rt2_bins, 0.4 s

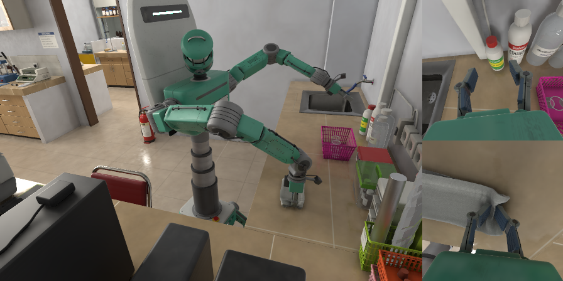R 579 -162 16, -2 5 -100, 25 -97 -6, 8. L 658 611 235, 78 29 -56, 34 -94 -1, 62. Base. Camera 761 -1012 766, -49 73 -47, 85 53 -7

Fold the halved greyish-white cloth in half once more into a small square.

0 127 131 137 122 126 129 245 128 128 128 128 128 128 118 128 128 128
